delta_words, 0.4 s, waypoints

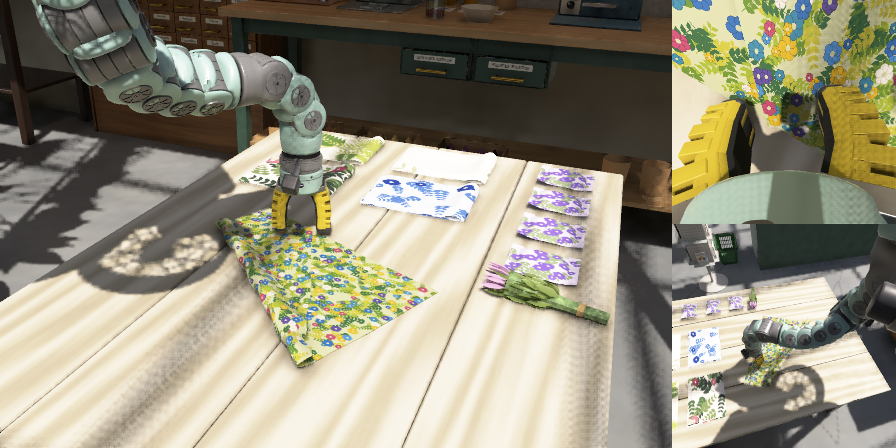R -49 486 1005, 0 100 1, -100 0 -2, 46. Camera 513, 1 44 90, 100 -2 0

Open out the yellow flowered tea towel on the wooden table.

R down 18 tipaway 0 close 1
